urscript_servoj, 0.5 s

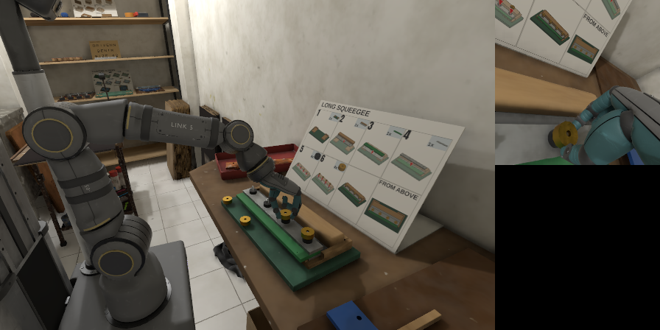R joints 8 -17 8 124 -25 44 46, 420 -39 926, 0 -2 -100, 85 -52 1, 9, tips 9 24 104, 13 53 105, 6 38 53. Torso joints 387. Base. Camera 204 -505 1280, 25 88 -40, 96 -29 -5
servoj([0.1342, -0.2981, 0.1414, 2.1559, -0.4395, 0.7642, 0.7986])
rq_move(225)
set_thumb([0.009, 0.024, 0.104])
set_index([0.013, 0.053, 0.105])
set_middle([0.006, 0.038, 0.053])
set_torso([0.387])
set_base([0.000, 0.000, 0.0000])

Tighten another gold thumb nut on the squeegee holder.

servoj([0.1366, -0.2890, 0.1592, 2.1447, -0.4454, 0.7812, 0.8355])
rq_move(213)
set_thumb([0.008, 0.021, 0.104])
set_index([0.013, 0.056, 0.105])
set_middle([0.005, 0.038, 0.053])
set_base([0.000, 0.000, -0.0001])
